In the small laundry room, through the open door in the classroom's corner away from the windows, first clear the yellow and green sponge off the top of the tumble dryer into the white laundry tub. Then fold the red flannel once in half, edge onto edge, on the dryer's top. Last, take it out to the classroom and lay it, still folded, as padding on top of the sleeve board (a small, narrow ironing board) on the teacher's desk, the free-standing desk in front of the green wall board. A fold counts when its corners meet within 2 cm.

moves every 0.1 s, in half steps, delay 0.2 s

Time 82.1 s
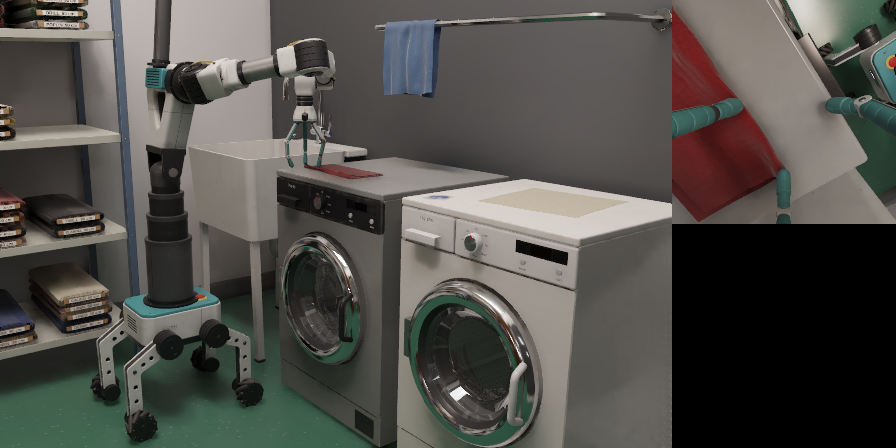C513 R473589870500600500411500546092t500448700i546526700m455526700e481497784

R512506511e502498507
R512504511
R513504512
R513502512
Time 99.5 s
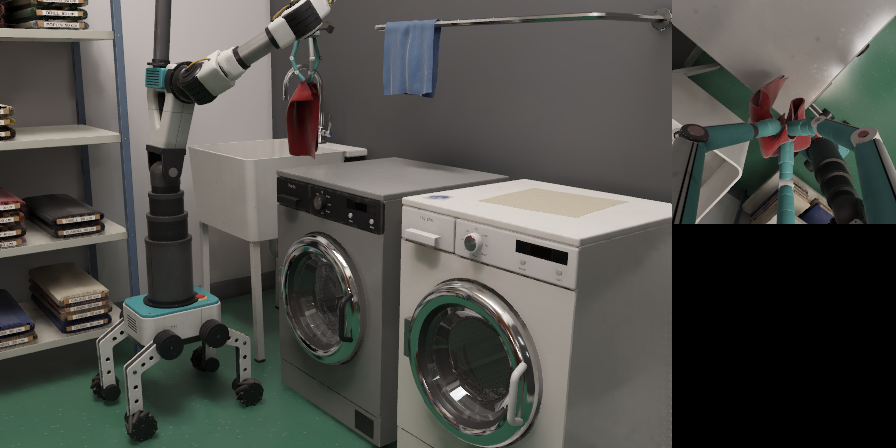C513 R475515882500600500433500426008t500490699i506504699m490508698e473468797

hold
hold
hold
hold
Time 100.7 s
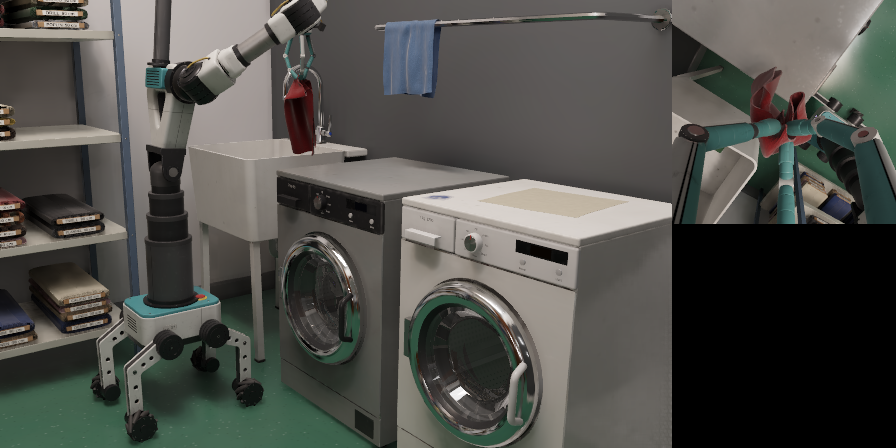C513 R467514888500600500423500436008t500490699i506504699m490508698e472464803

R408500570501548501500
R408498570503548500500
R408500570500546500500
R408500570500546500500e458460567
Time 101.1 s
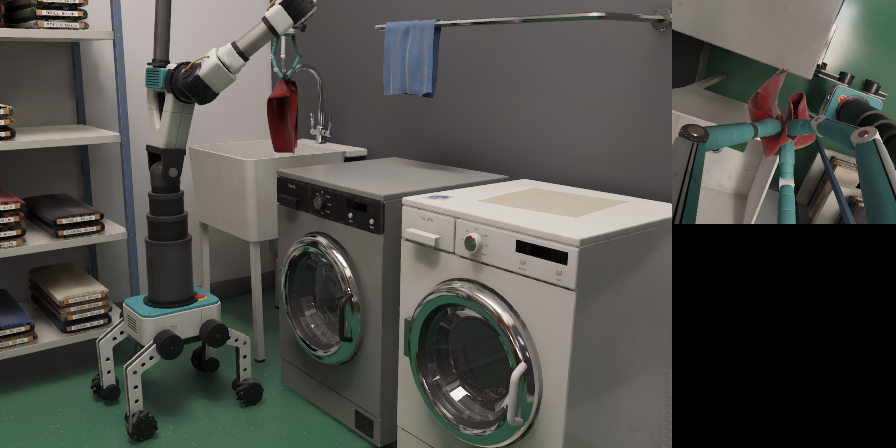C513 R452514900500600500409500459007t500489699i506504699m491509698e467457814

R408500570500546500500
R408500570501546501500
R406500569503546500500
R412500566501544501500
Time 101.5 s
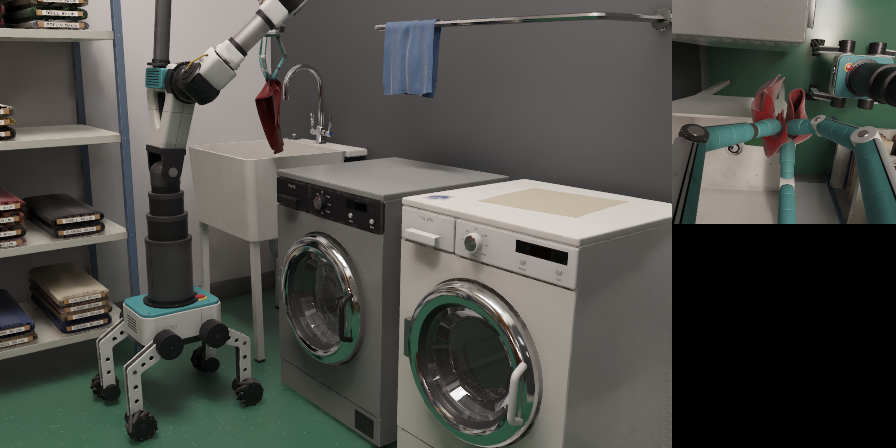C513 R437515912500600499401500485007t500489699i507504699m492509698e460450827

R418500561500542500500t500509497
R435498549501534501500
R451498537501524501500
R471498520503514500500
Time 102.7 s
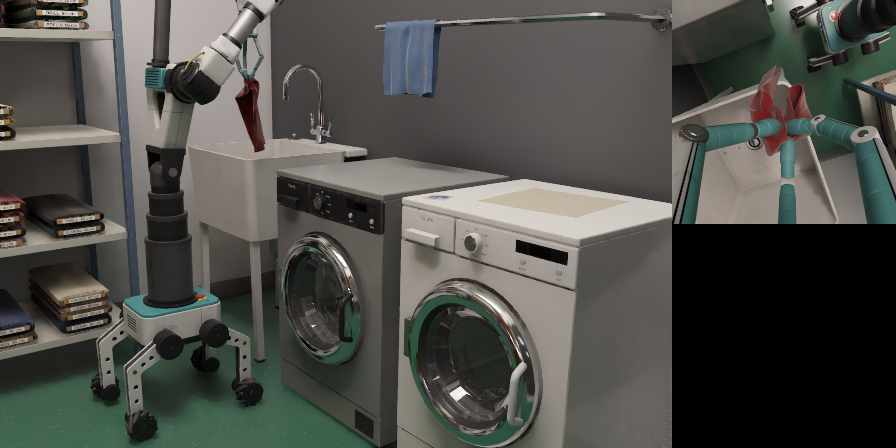C513 R416515929500600501403500523007t500489699i507503699m493509698e447443844

B496478485
R502496491500500500500 B494467479
B491458472
B489450466
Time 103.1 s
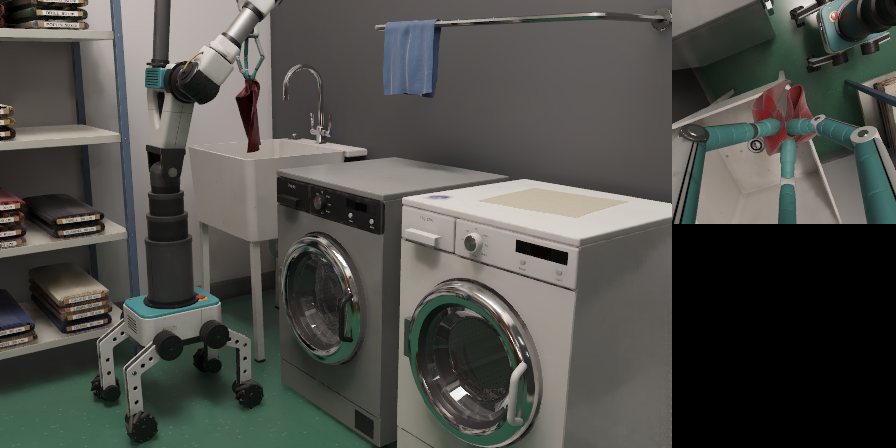C513 R419515925501600500403501525007t500489699i507503699m493509698e449443838

B488443462
B486438458
B485435455
B484434454
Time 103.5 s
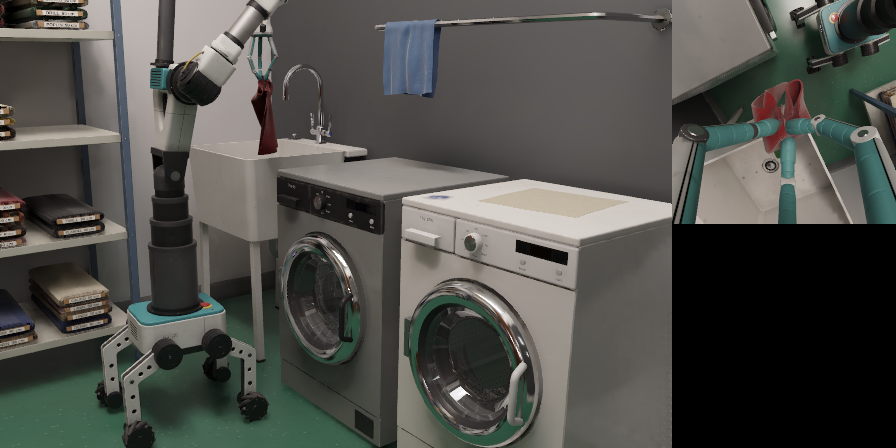C513 R435515898500600500406500534007t500489699i507503699m493509698e456443809

B485433454
B485434455
B486437457
B487441460
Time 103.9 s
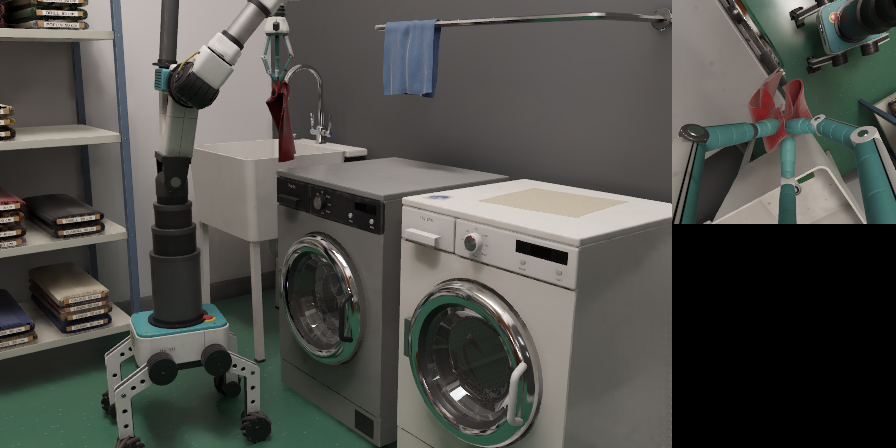C513 R452515860500600500411500546007t500489699i507503699m493509698e461443770

B488447464
B490455469
B492465475
B495474482
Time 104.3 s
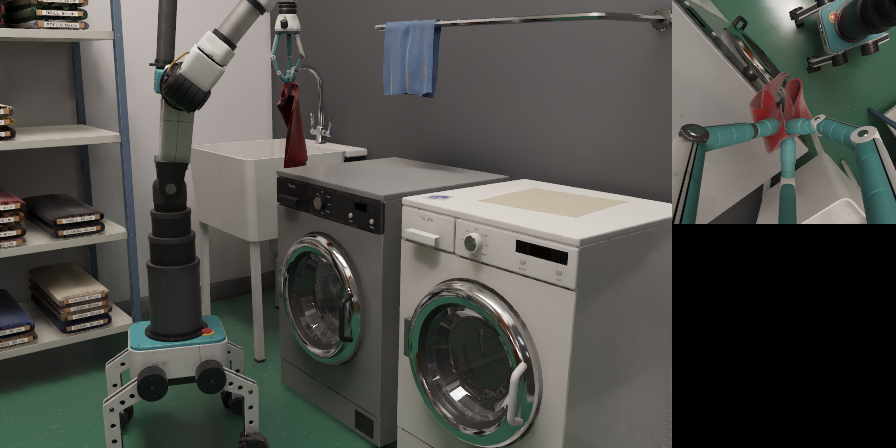C513 R463515823500600500417500556007t500489699i507503699m493509698e461443735

B497484489
hold
B502496497
B505493493
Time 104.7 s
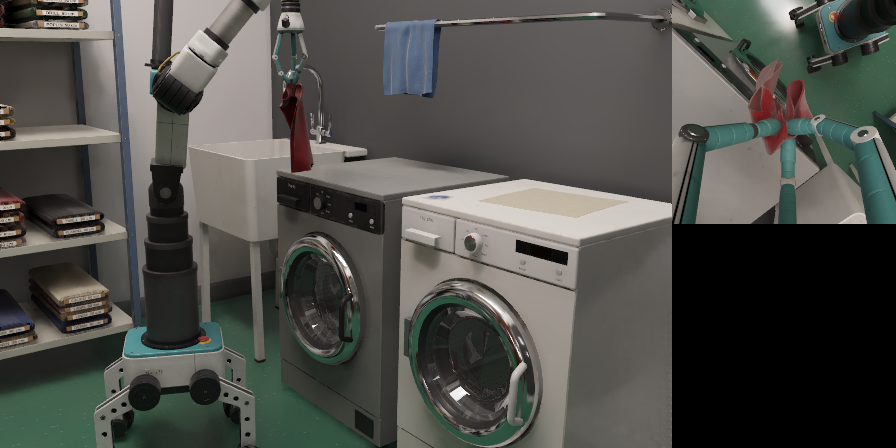C513 R466515806500600500421500561007t500489699i507503699m493509698e459443720

B508486488
B511480484
B514475479
B517471475
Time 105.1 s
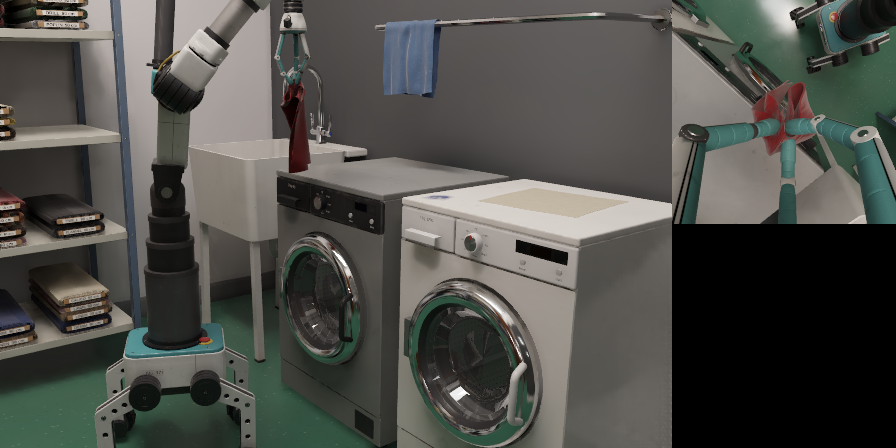C513 R469515805501600499422501562007t500489699i507503699m493509698e460443715

B520466471
B522462466
B524458462
B526454459
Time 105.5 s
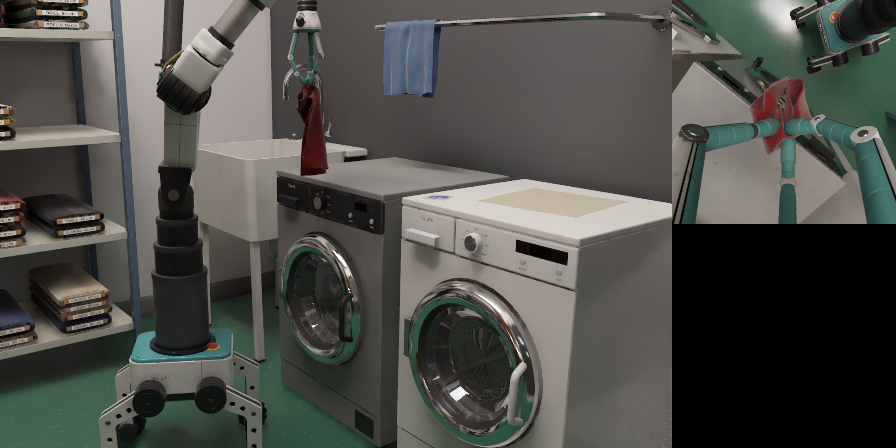C513 R481515786500600500426500568007t500489699i507503699m493509698e466443696

B528450456
B530447453
B531443450
B532440448
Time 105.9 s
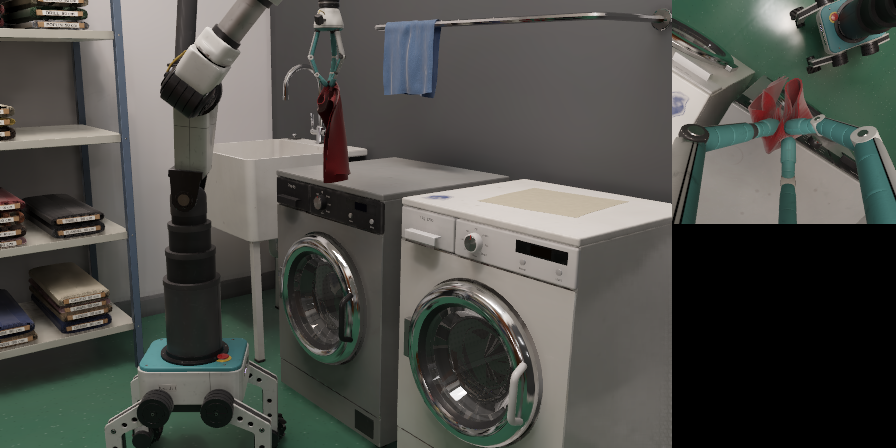C513 R498515757500600500435500576007t500489699i507503699m493509697e472443669

B534438446
B535436444
B535434443
B536433443
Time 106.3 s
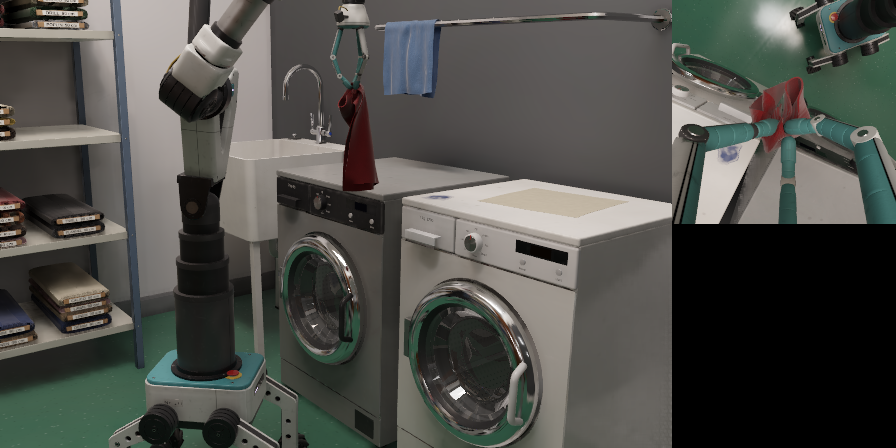C513 R514515716500600500447500585007t500490699i507503699m493509697e475443634

B536433442
B536433441
B536434442
B536434443
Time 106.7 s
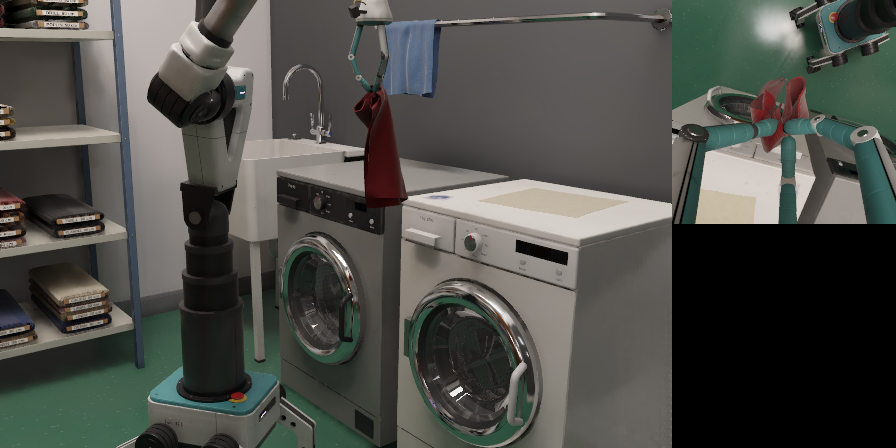C513 R524515668500600500462500593007t500490699i507503699m493509697e472443594

B535435443
B534437444
B533439447
B532441449
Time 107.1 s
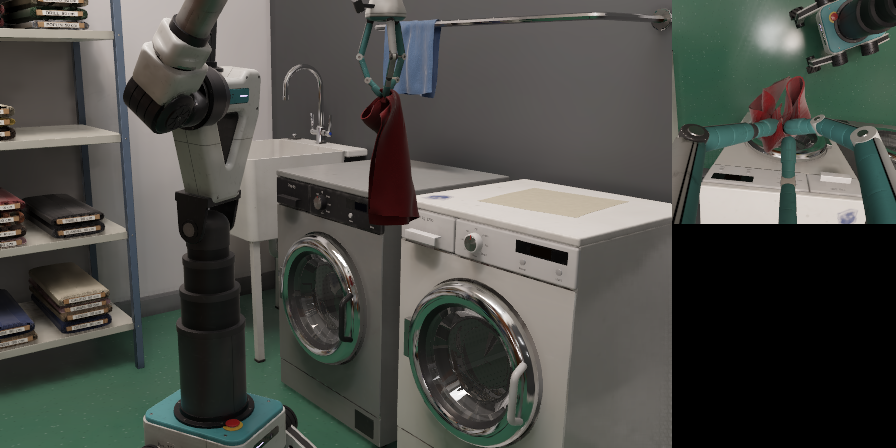C513 R526515619500600500478500598007t500490699i507503699m493509697e463443555

B531444451
B529448454
B527451457
B525455461
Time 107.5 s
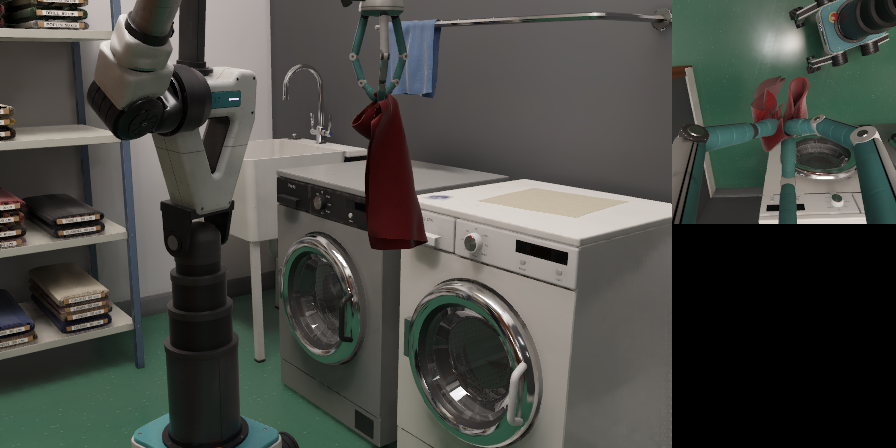C513 R521515576500600500494500600007t500490699i507503699m493509697e449443522

B523459464
B520464468
B518469472
B516473476
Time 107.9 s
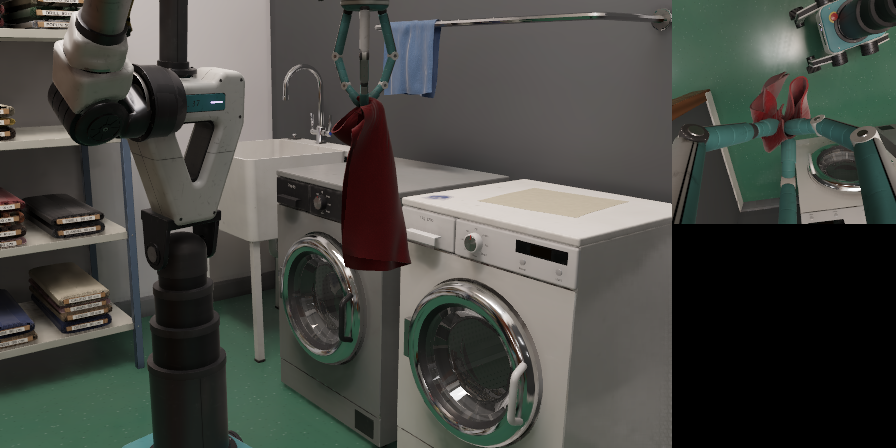C513 R512515543500600500505500600006t500490699i507503699m494509697e435443499

B513478481
B509483485
B506489490
B504494495
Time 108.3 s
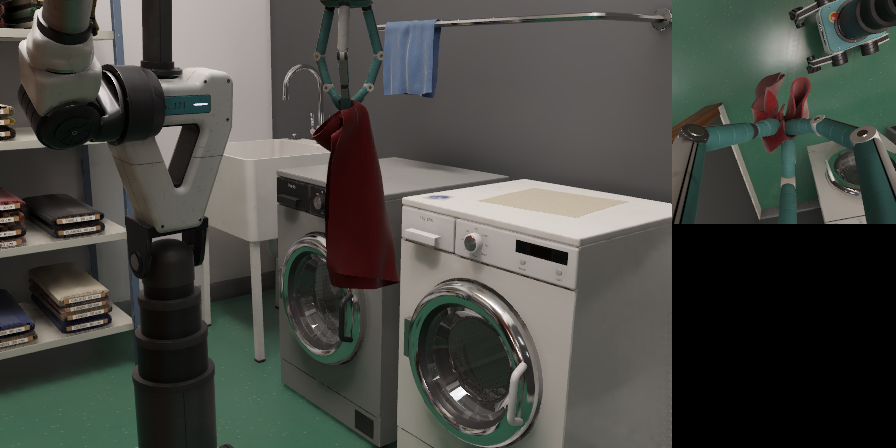C513 R505515523500600500513500599006t500490699i507503699m494509697e425443485

B503498498
B506499499
B513497499
B521494499
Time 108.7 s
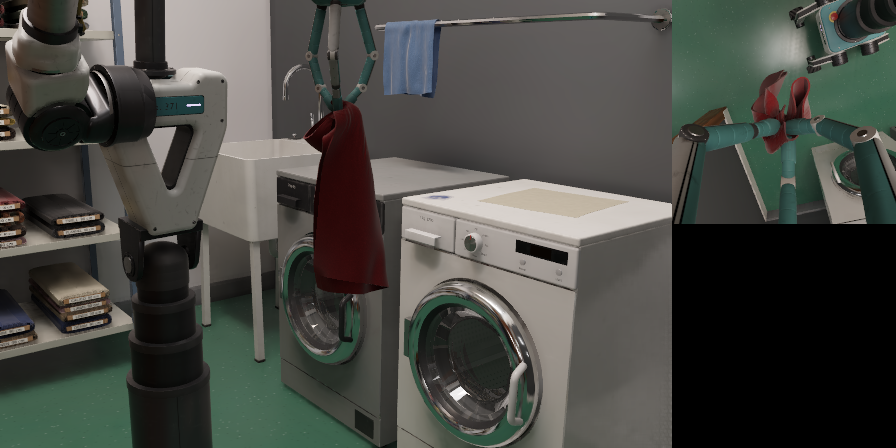C513 R503515518500600500515500599006t500490699i507503699m494509697e423443482

B528492498
B534491497
B541489497
B547488497
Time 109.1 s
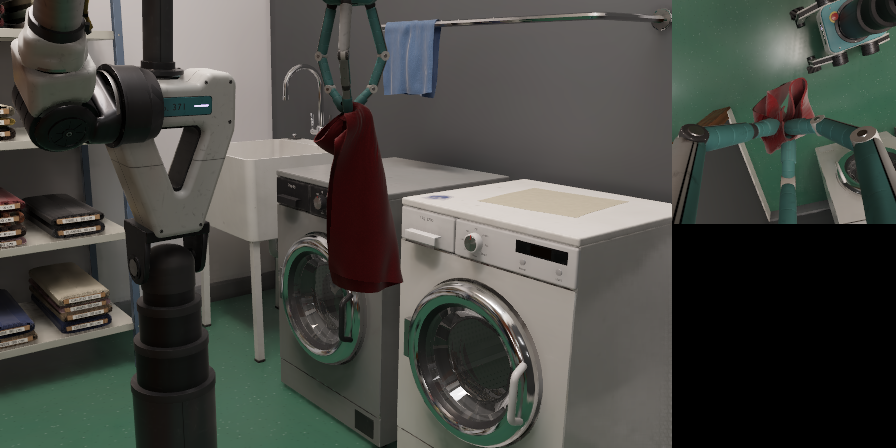C513 R507515511500600500515500599006t500490699i507503699m494509697e425443474

B552487496
B557486496
B561484495
B565483495
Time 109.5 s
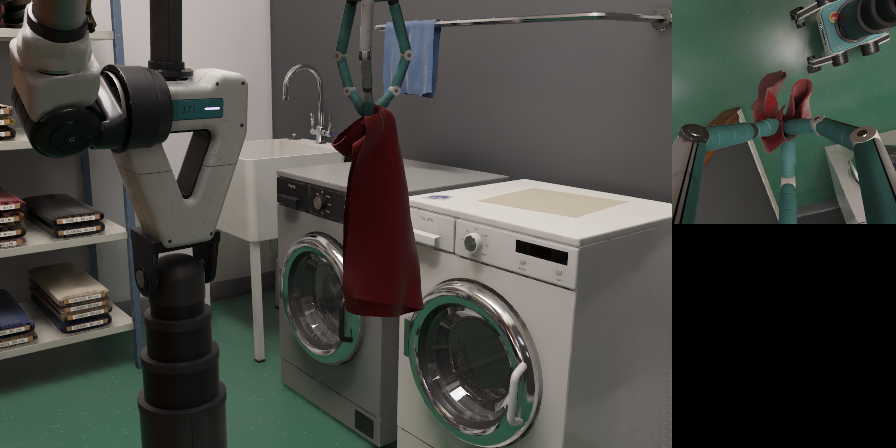C513 R515515492500600500516500599006t500490699i507503699m494509697e433443456

B567482495
B570481495
B571481494
B572481494
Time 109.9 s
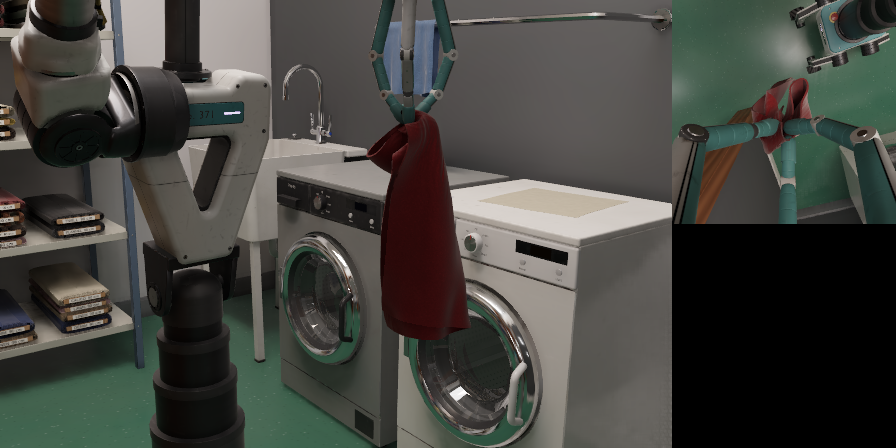C513 R526515466500600500517500598006t500490699i507503699m494509697e443443431

B572481495
R500498506 B572481495
B570482494
B568482494
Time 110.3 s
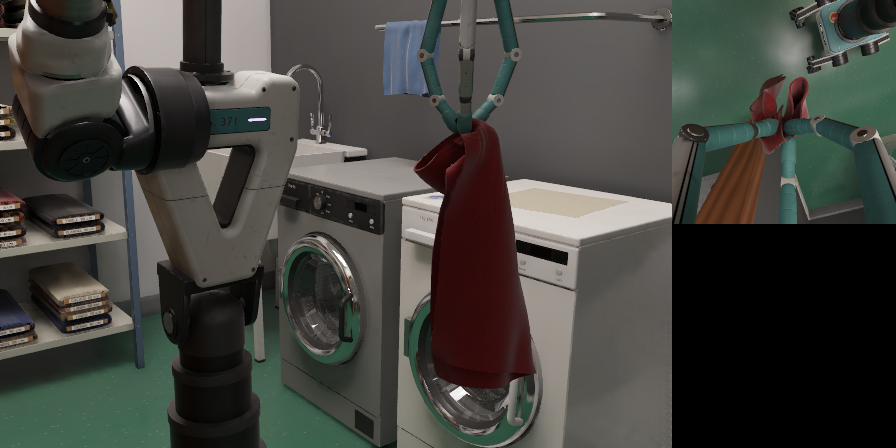C513 R538515436500600500519500598006t500490699i507503699m494509697e455443403

B565483495
B562484496
B557485496
B552486496
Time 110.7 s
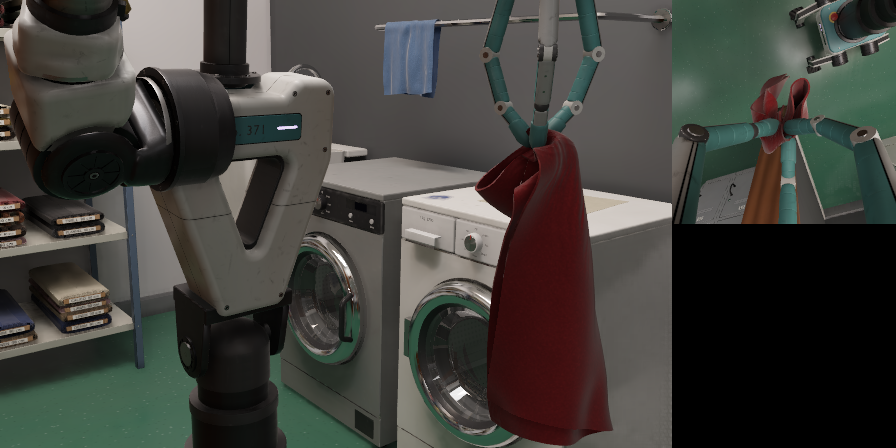C513 R549515408500600500521500598006t500490699i507503699m494509697e466443376

B547487496
B541489497
B535491497
B528493498
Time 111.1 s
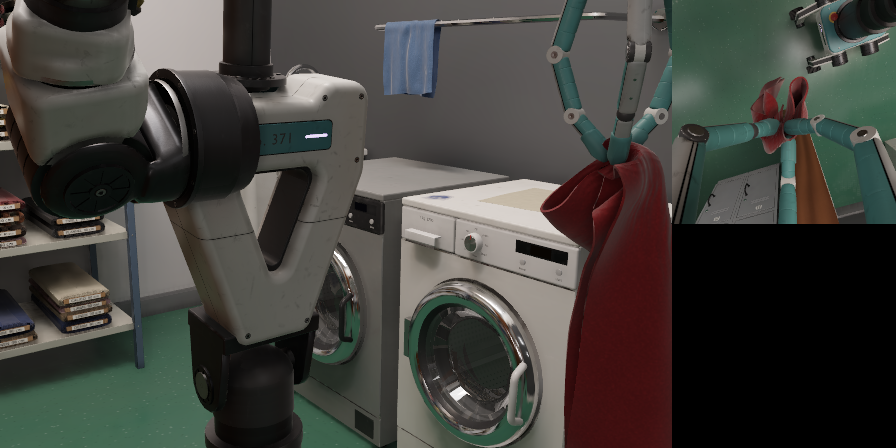C513 R558515385500600500522500598006t500490699i507503699m494509697e474443354

B521495498
B514496499
B507498500
hold
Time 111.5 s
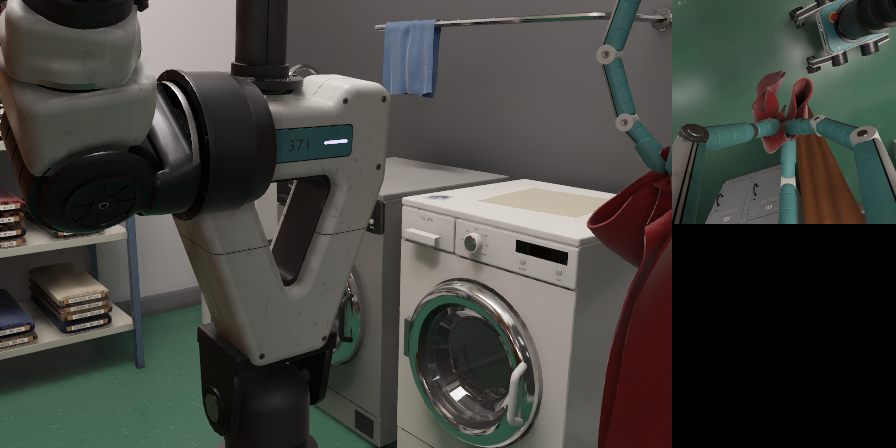C513 R562515373500600500522500597006t500490699i507503699m494509697e478443343

hold
hold
hold
hold
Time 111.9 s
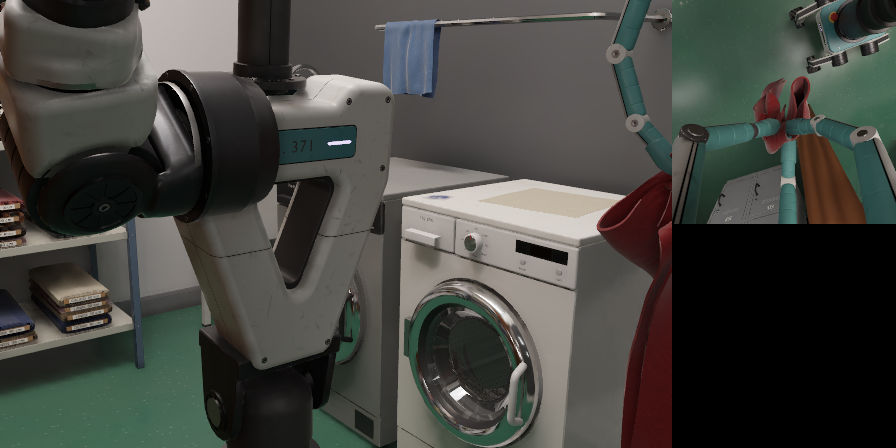C513 R563515371500600500522500597006t500490699i507503699m494509697e479443341

hold
hold
hold
hold
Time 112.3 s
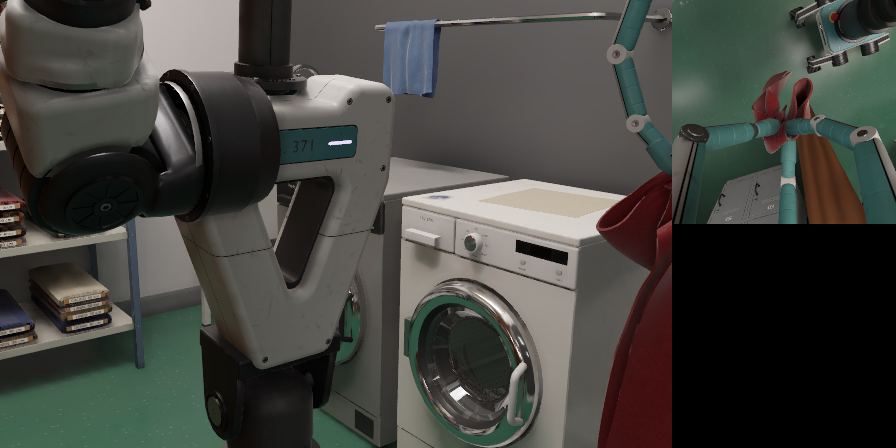C513 R563515371500600500522500597006t500490699i507503699m494509697e479443341

B502500500
B507500500
B513500500
B519500500
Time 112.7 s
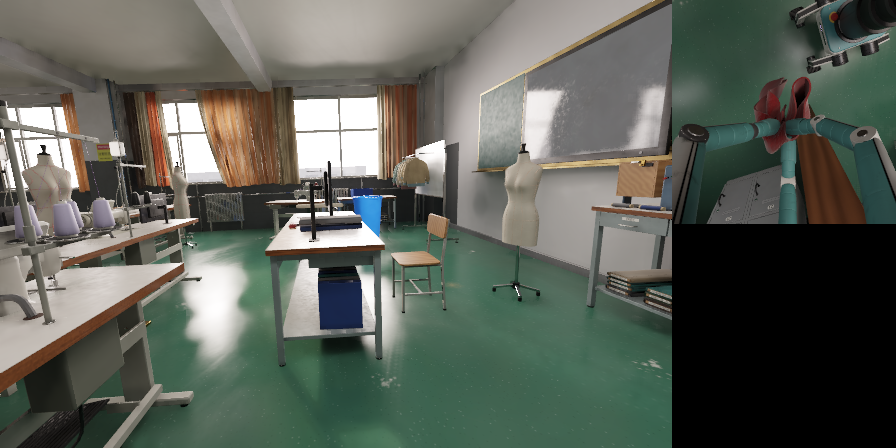C509 R473488000500600500567500426006t500490699i507503699m494509697e496416000

B525499500
B531499500
B537499500
B542500500
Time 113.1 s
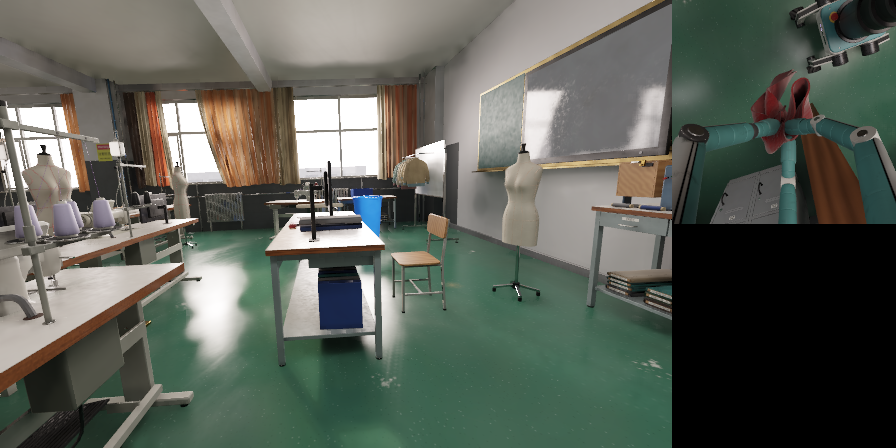C509 R466488000500600500567500426006t500490699i507503699m494509697e489416000

B547499500
B552499500
B557499500
B561499500
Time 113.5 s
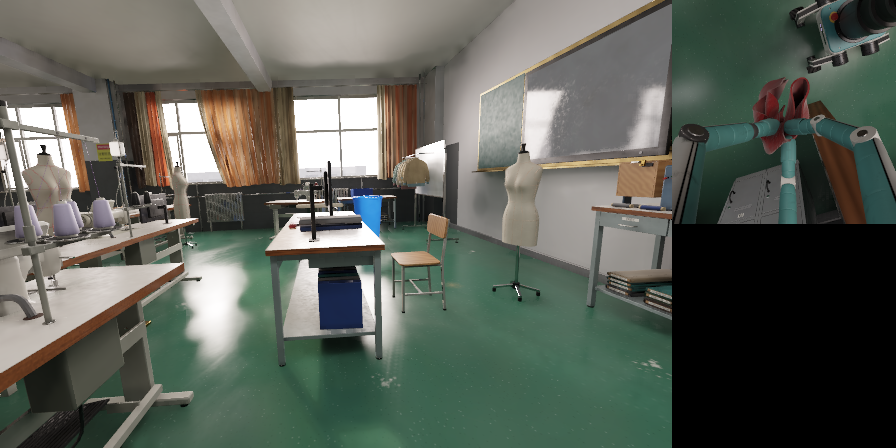C509 R449488000500600500567500426006t500490699i507503699m494509697e472416000

B564499500
B567499500
B570499499
B573498499
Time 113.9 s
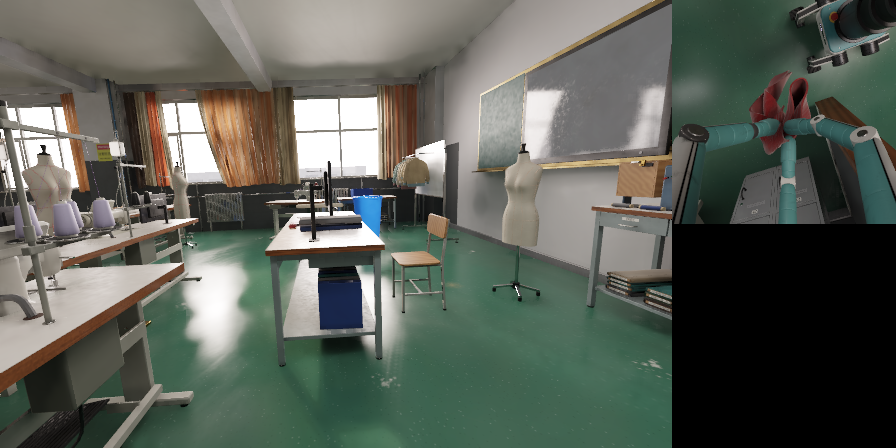C509 R423488000500600500567500426006t500490699i507503699m494509697e446416000

B574498500
B575499500
B576499500
B577499500
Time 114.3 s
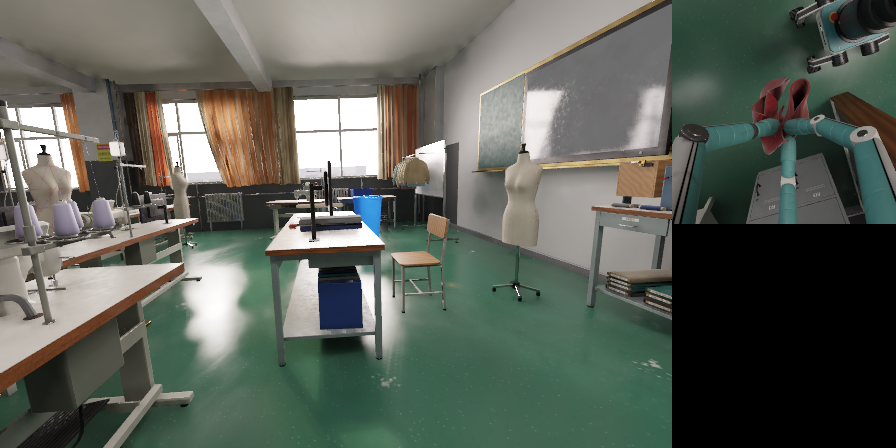C509 R393488000500600500567500426006t500490699i507503699m494509697e416416000

B576499500
B575499500
B574498500
B572498500
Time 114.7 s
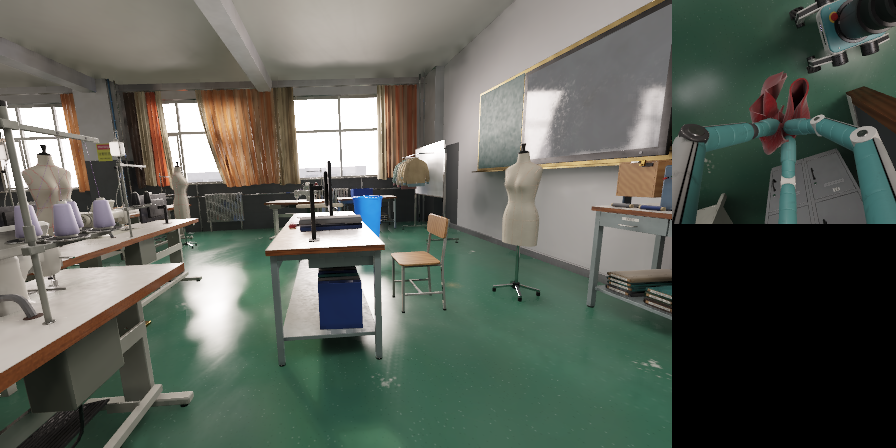C509 R361488000500600500567500426006t500490699i507503699m494509697e384416000

B569499500
B566499500
B563499500
B560499500
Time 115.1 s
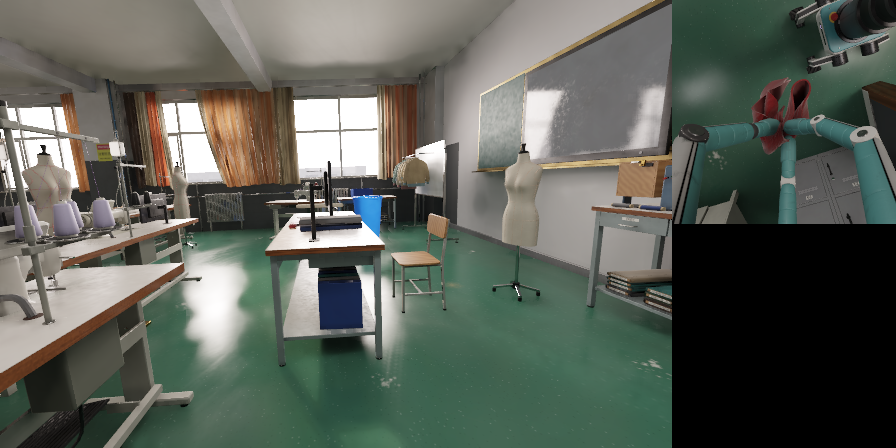C509 R330488000500600500567500426006t500490699i507503699m494509697e354416000

B556499500
B551499500
B546499500
B541499499
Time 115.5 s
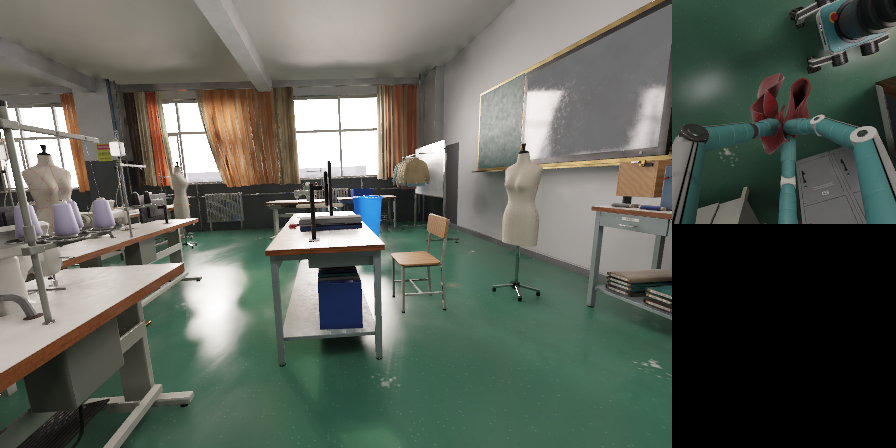C509 R305488000500600500567500426006t500490699i507503699m494509697e328416000

B535499499
B530499500
B524500500
B518500500
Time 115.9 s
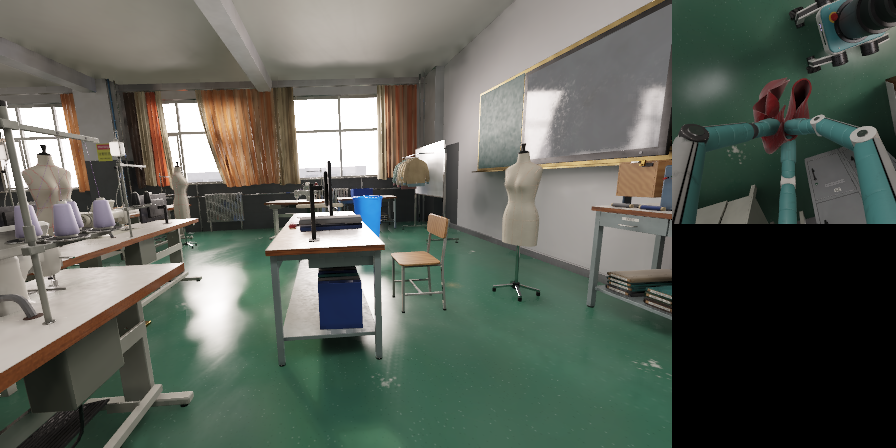C509 R287488000500600500567500426006t500490699i507503699m494509697e310416000

B511500500
B505500500
B503500498
B506500493
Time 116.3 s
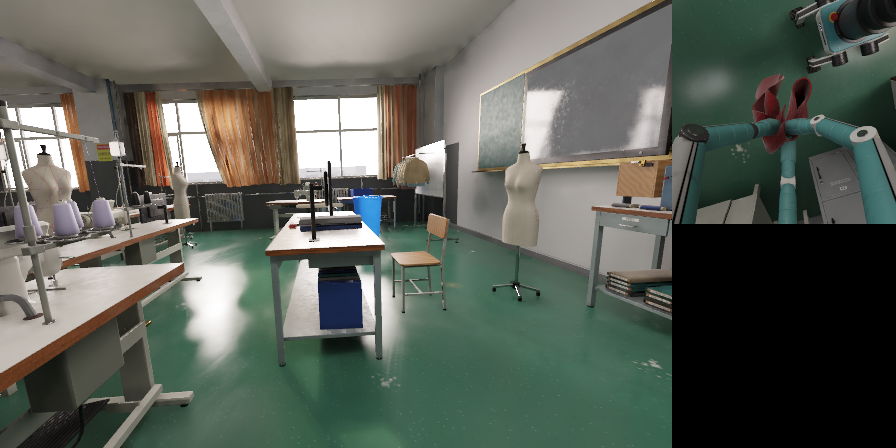C509 R279488000500600500567500426006t500490699i507503699m494509697e302416000

B512500486
B519499480
B525499474
B530499467
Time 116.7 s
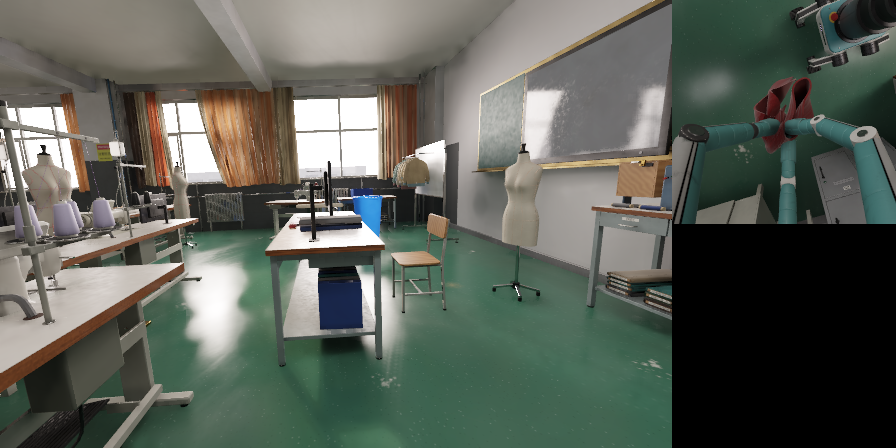C509 R276488000499600500566500424006t500490699i507503699m494509697e301416000

B535499461
B540498456
B545498450
B550498445
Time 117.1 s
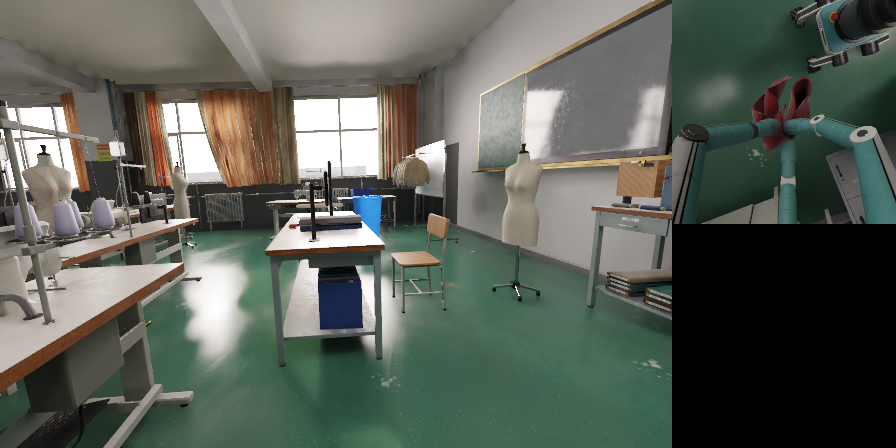C509 R262488000500600500558500419006t500490699i507503699m494509697e294416000

B555497441
B559497436
B562496432
B565496428
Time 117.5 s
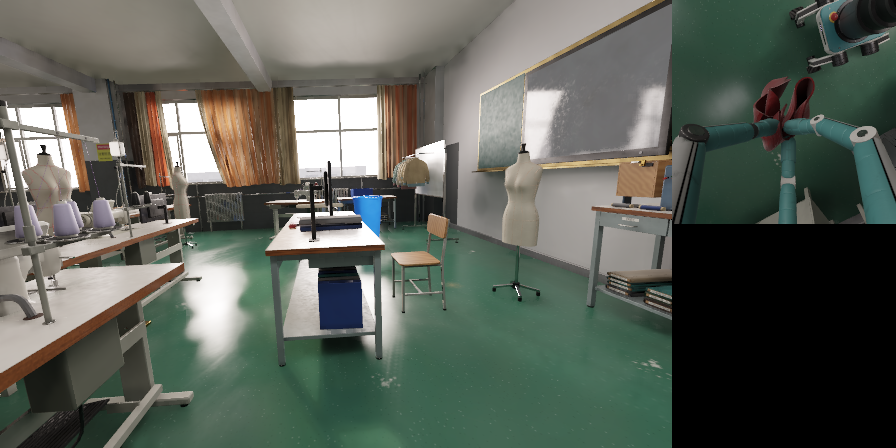C509 R240488000500600500545500411006t500490699i507503699m494509697e285416000

B568495425
B571495423
B573494421
B574494418
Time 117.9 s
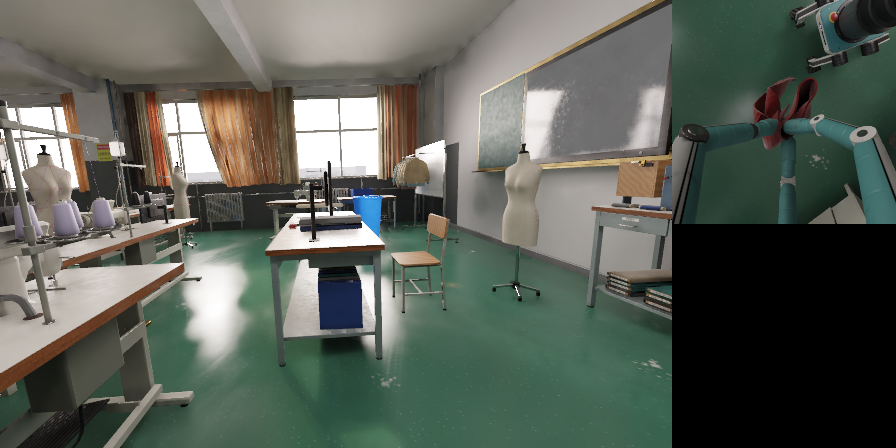C509 R216488000500600500525500403006t500490699i507503699m494509697e276416000

B575494417
B576495416
B577494416
B577494416
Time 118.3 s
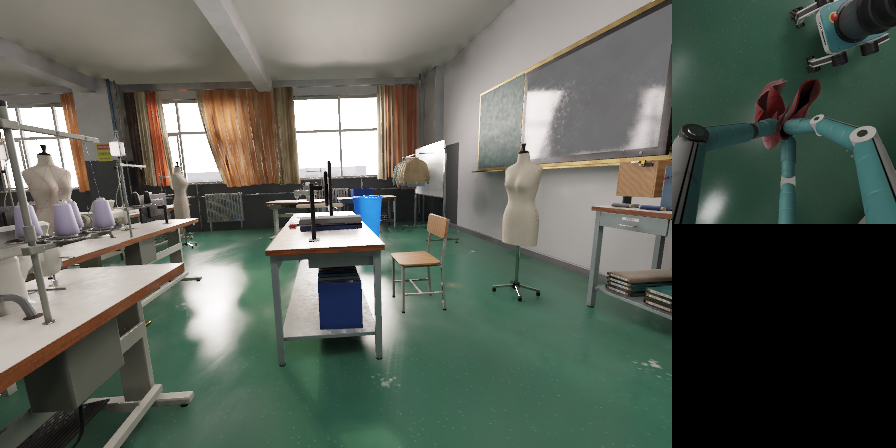C509 R197488000500600500502500400006t500490699i507503699m494509697e272416000

B576494417
B574495418
B573495420
B571495422
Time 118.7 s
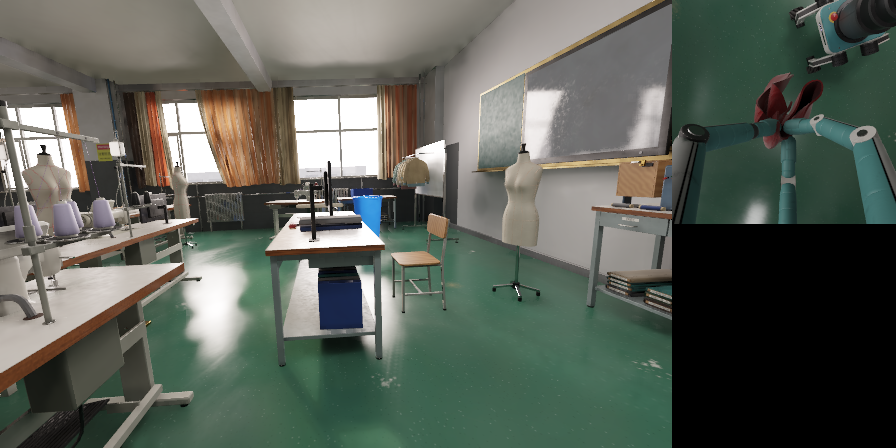C509 R187488000500600500477500403006t500490699i507502699m494509697e273416000

B568495425
B565495428
B563496431
B559496435
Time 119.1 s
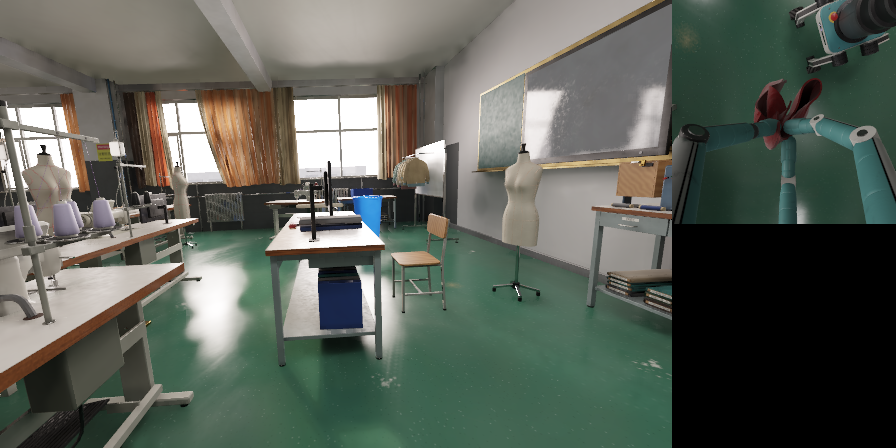C509 R189488000500600500455500410006t500490699i507502699m494509697e279416000

B555497440
B551497445
B546498449
B541498454
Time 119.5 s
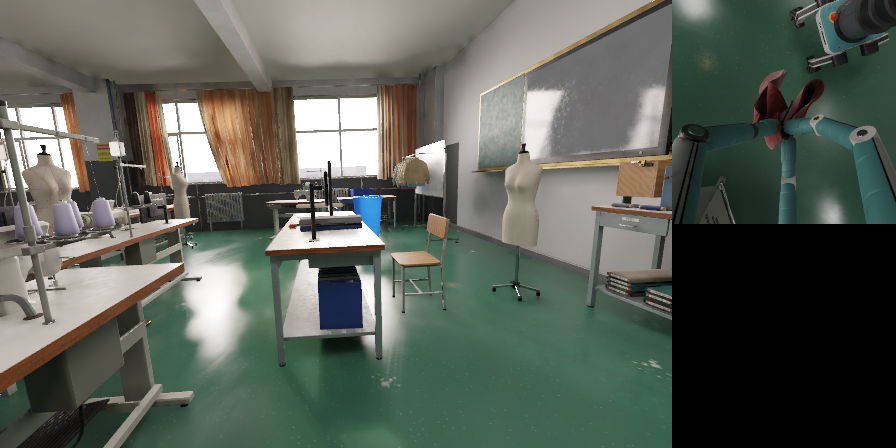C509 R199488000500600500439500421006t500490699i507502699m494509697e288416000

B536499460
B531499466
B525500473
B520500479
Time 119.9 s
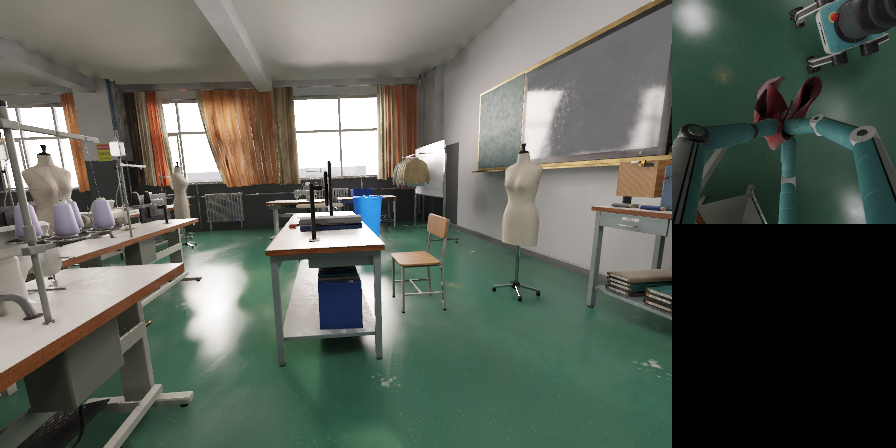C509 R209488000500600500429500430006t500490699i507502699m494509697e297416000

B514500485
B508500491
hold
B504500499
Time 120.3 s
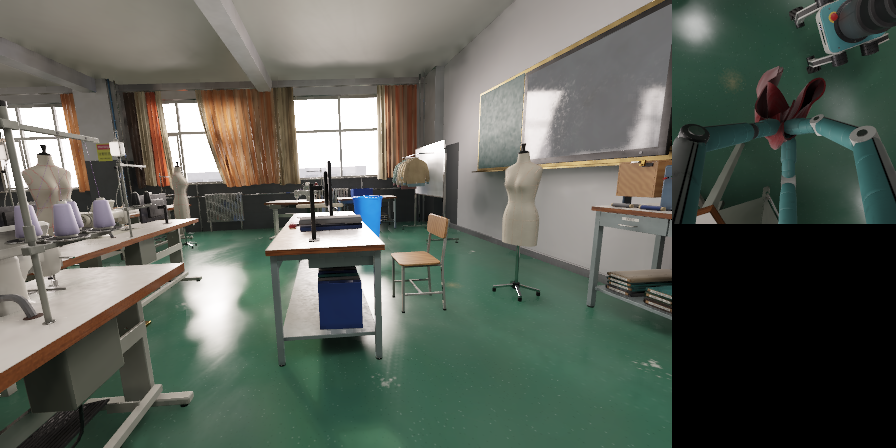C509 R215488000500600500424500435006t500490699i507502699m494509697e301416000

B508500500
B513500500
B518501499
B524501498
